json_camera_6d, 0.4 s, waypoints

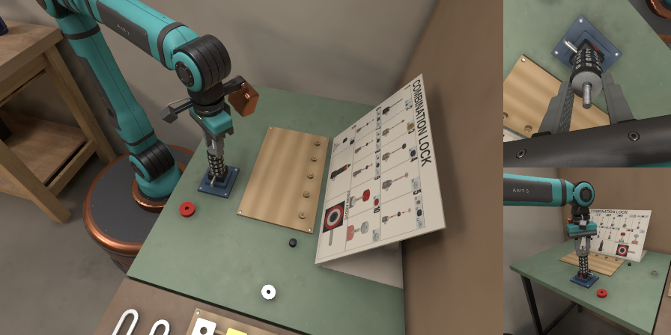R -91 -51 707, 0 63 78, -61 -62 49, 33. Camera 655, 0 -63 -78
{"arm": {"position": [-0.091, -0.051, 0.707], "rotation": [-0.790, 0.476, -0.386, -0.613, -0.616, 0.495], "gripper": 0.033}}

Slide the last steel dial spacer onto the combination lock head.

{"arm": {"position": [-0.091, -0.049, 0.709], "rotation": [-0.790, 0.477, -0.386, -0.614, -0.615, 0.495], "gripper": 0.044}}
